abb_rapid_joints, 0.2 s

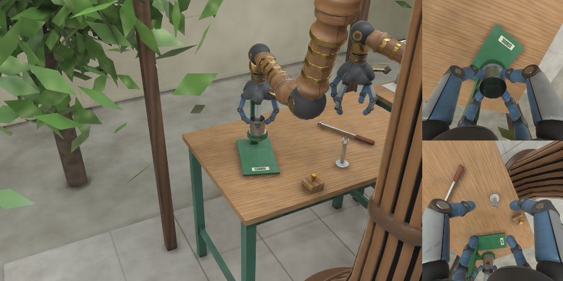R joints -28 -20 10 128 4 -107 -79, 367 -168 1058, 0 0 -100, -14 99 0, 109, tips 0 -65 179, 65 0 179, 0 64 179, -64 0 179. L joints -9 11 -8 84 1 -95 -21, 599 98 968, 0 1 -100, -79 61 0, 55, tips 0 37 178, 37 1 178, 1 -37 179, -38 1 179. Torso joints 712. Base. Camera -641 1019 1854, 74 -41 -54, -51 -86 -4
T_ROB_R: MoveAbsJ [-27.6,-20.4,9.8,127.6,3.6,-107.2,-78.7], vmax, fine, tool0;
T_ROB_R: g_MoveTo 109.2;
T_ROB_R: Set_thumb [0.0,-64.5,178.9];
T_ROB_R: Set_index [64.9,-0.3,179.1];
T_ROB_R: Set_middle [-0.1,64.3,178.9];
T_ROB_R: Set_ring [-64.1,0.0,178.6];
T_ROB_L: MoveAbsJ [-8.8,10.6,-8.2,84.5,1.1,-94.9,-20.9], vmax, fine, tool0;
T_ROB_L: g_MoveTo 54.6;
T_ROB_L: Set_thumb [0.0,37.4,178.3];
T_ROB_L: Set_index [36.6,0.7,178.0];
T_ROB_L: Set_middle [0.6,-36.8,178.6];
T_ROB_L: Set_ring [-37.8,1.0,178.5];
Set_torso [712.5];
Set_base [0.0,0.0,0.0];

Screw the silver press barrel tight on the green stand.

T_ROB_R: g_MoveTo 109.8;
T_ROB_R: Set_thumb [0.0,-64.8,178.9];
T_ROB_R: Set_index [65.2,-0.3,179.2];
T_ROB_R: Set_middle [-0.1,64.6,179.0];
T_ROB_R: Set_ring [-64.7,0.2,178.6];
T_ROB_L: MoveAbsJ [-7.3,10.8,-9.7,84.1,1.9,-94.9,-36.8], vmax, fine, tool0;
T_ROB_L: g_MoveTo 39.9;
T_ROB_L: Set_thumb [0.0,31.5,175.7];
T_ROB_L: Set_index [27.6,-0.3,174.4];
T_ROB_L: Set_middle [0.0,-26.5,175.0];
T_ROB_L: Set_ring [-27.1,-1.0,174.7];
Set_base [0.2,-0.1,0.0];
